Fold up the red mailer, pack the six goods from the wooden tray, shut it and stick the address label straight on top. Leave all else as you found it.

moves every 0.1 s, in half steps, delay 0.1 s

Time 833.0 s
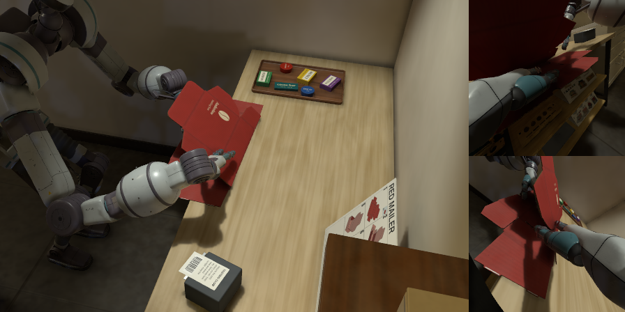C542 R492786529519598504529491595059t588608607i546682613m508694620e381786498 L465805605501592461426527561058t589392607i547321617m508307622e383814724

R528432455503498505500i502493508 Lm492511512
R549440458507498504500i501498502
R573458471510496504500i501501498
R586480477510498504500i501505493
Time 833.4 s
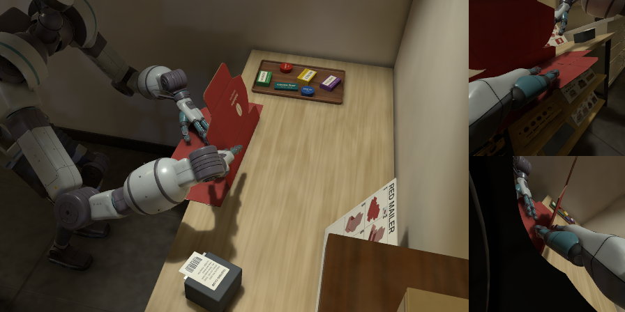C542 R501773521516598510527486595055t588608607i548673624m508694620e393775497 L465805605502592461425527561058t589392607i547321617m508307622e383814724

R588502475510500504500i501506491 Lm493510512
R572518462509506502500i500505494 L503506500
R544524446506510502500i499506493 L503482500m493510511
R505522430504516501500 L503456500
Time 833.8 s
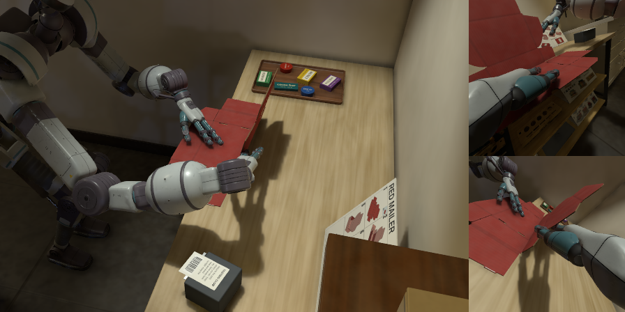C542 R515775514512598517530480593057t588608607i547677619m508694620e404765501 L465803605500592461425526561057t589392607i547321617m505310625e385814723

R460514421501520498500 L501434498m495506506
R424504432498522496500 L498418499m498503503
R402496457495520493500 L498410499m504490489
R391494485497518492500 L500412500m506487485
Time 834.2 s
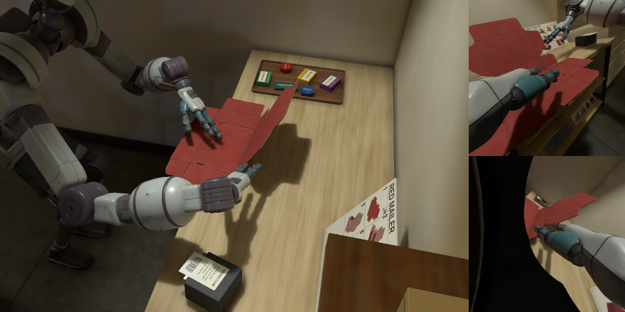C542 R502776500517598514544480588058t588608607i547680616m508694620e388773492 L465788605497593463424522561052t589392607i547321616m502319635e397810720

R388494504497516492500 L502416501m506489487
R389494512497514492500 L500432500m503493491
R395492515497514495500e391546485 L500464500
R419494512498510496500
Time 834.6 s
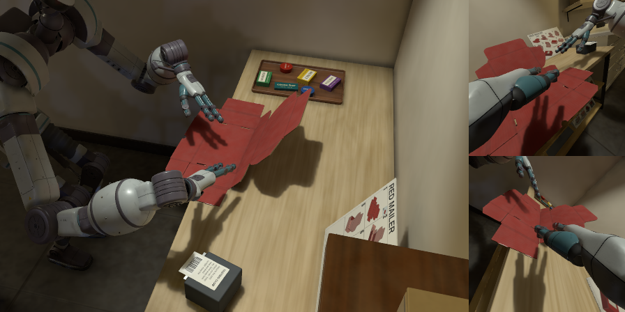C542 R482775501524597509551480583058t588608607i547680616m508694620e368783487 L465774605496593463424521561057t589392607i547321616m507310626e406806717

R458498506
R490502502502500501500
hold
R503502500
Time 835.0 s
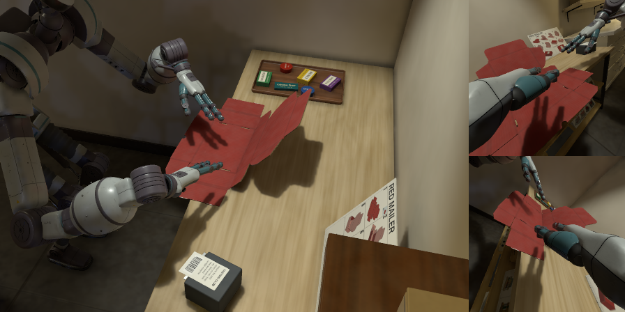C542 R474774502526596507554479582058t588608607i547680616m508694620e357787486 L465774605496593463424521561057t589392607i547321616m507309624e407806717

hold
hold
R500500500
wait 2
B497500500
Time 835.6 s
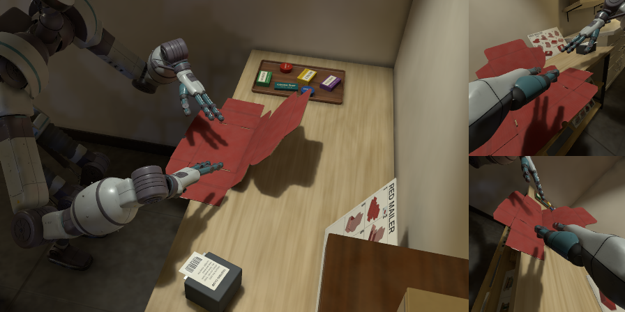C542 R474774502525596508554479582058t588608607i547680616m508694620e357787486 L465774605496593464424521561057t589392607i547321616m507309624e407806717

B489500499
R497498500 B483501498
B484501498
hold
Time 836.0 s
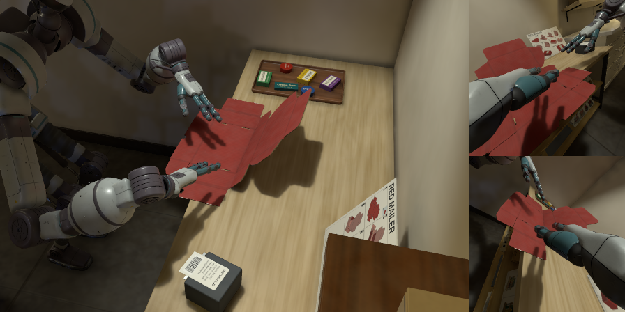C542 R469774503525596507554479582058t588608607i547680616m508694620e351787487 L461774606496593464424521561057t589392607i547321616m507309624e402806718

hold
hold
hold
hold
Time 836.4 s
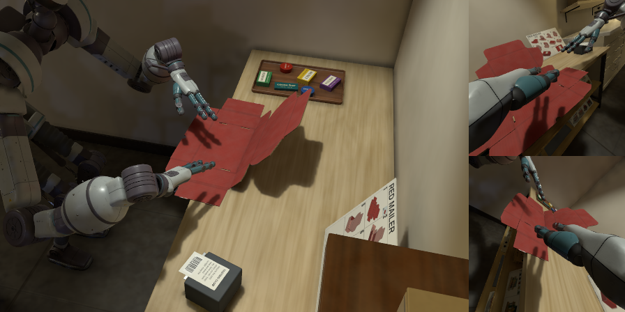C542 R468775503525596507554479581058t588608607i547680616m508694620e351787487 L460774606496593464424521561057t589392607i547321616m507309624e402806718

hold
hold
hold
hold
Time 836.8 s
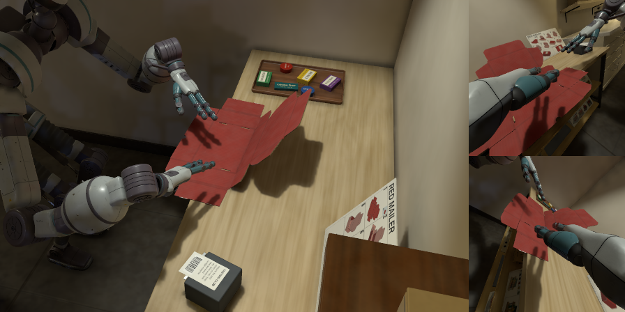C542 R468774503526596507554479581058t588608607i547680616m508694620e351787487 L460774606496593464424521561057t589392607i547321616m507309624e402806718

hold
hold
Lt504509506i498504505m500498498
Lt504542527i492518519m500508508
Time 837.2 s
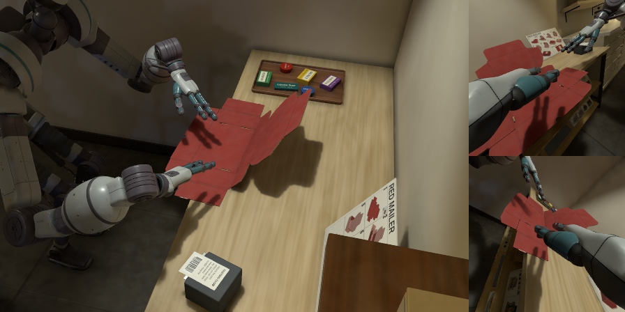C542 R468774503526596507554479581058t588608607i547680616m508694620e351787487 L460774606496593464424521561057t589392607i547321617m507309624e402806718

Lt480582545i487530527m499534525
Lt444602540i487538527m498546527
Lt431584521i491526515m498543518
Lt454547503i496518508m499531508
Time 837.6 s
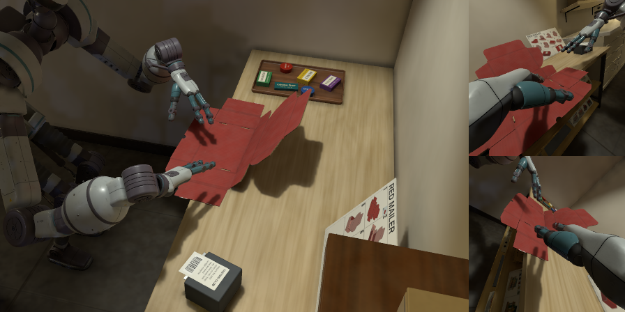C542 R468774503526596507554479581058t588608607i547680616m508694620e351787487 L460774606496593464424521562099t575464650i534352645m506338646e402806718

Lt476521496m500518504
Lt491508497
R496500502 L504500498500502500500t493501499i500501500m500506500
R470504522500502500500 L532492493507516495500t497499500m500504500
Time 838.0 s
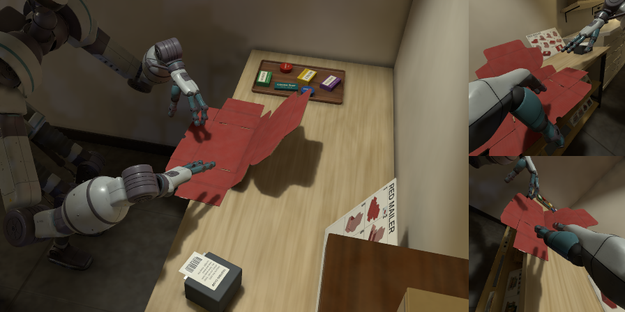C542 R468774503526596507554479581058t588608607i547680616m508694620e351787487 L460774606496593464424521562119t525512653i530374655m506369655e402806718

R441510547500502497500 L564484487515532492500
R422516562500504497500 L585478481519542490500
R417518566501504498500e419542520 L592476479519546490500
R414518566503504497500e420540526 L595476479520548489500
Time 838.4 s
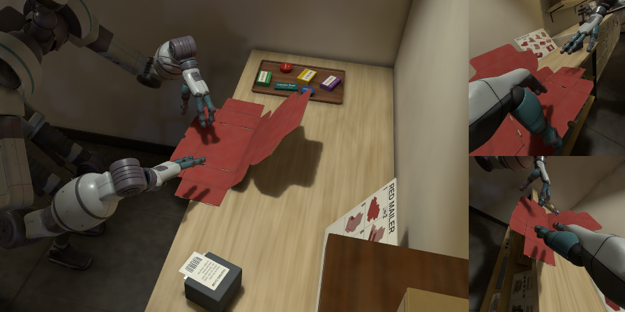C542 R455776513527596506556479580058t588608607i547680616m508694620e336794489 L473771604494597475442517580115t522511653i530379656m506373655e421792714

R413518567e417538529 L595478479520548489500
R413518570501502498500e417534529 L592480479520548489500
R414518569501504498500e419532533 L589484482519546487500
R417516566501504498500e420530534 L574514485515538489500
